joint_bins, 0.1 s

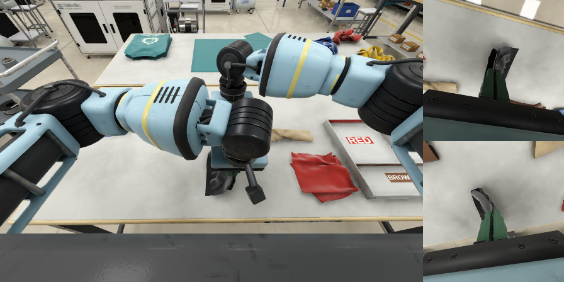R joints 112 16 -94 79 -80 90 62, 511 -55 970, -16 0 -99, 0 -100 0, 4. L joints 105 5 -88 110 76 -96 104, 366 -55 968, 17 0 -99, 0 100 0, 2. Torso joints 452. Base. Head 0 52. Camera 162 0 1360, 62 0 -79, 0 -100 0

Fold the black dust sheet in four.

127 133 127 132 126 127 127 0 126 122 126 121 125 130 127 0 128 128 128 128 128 128
